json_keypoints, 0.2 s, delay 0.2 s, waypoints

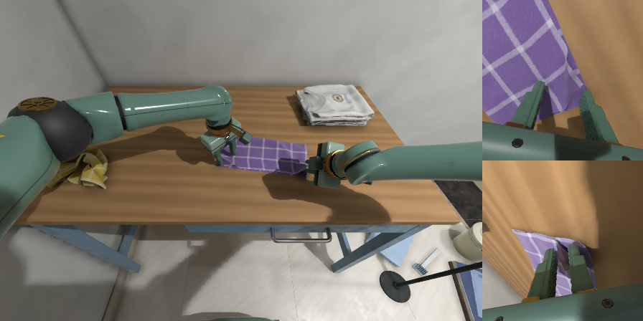R 544 -208 820, 59 15 -79, -81 15 -57, 16. L 590 46 814, 7 -7 -100, -66 74 -10, 44. Base. Head 0 50. Camera 179 0 1285, 64 0 -77, 0 -100 0
{"right": {"points": [472.7, -225.9, 915.3, 558.0, -210.4, 830.4, 529.1, -205.0, 809.9]}, "left": {"points": [582.0, 54.7, 933.6, 568.6, 70.0, 811.1, 611.3, 22.3, 817.3]}, "base": [0.0, 0.0, 0.000], "head": [-0.001, 0.874]}

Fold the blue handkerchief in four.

{"right": {"points": [469.0, -225.9, 915.5, 554.0, -210.4, 830.3, 525.1, -205.0, 810.0]}, "left": {"points": [577.9, 60.6, 933.6, 564.5, 75.9, 811.1, 607.4, 28.4, 817.3]}, "base": [-0.6, 0.0, 0.001], "head": [0.002, 0.872]}
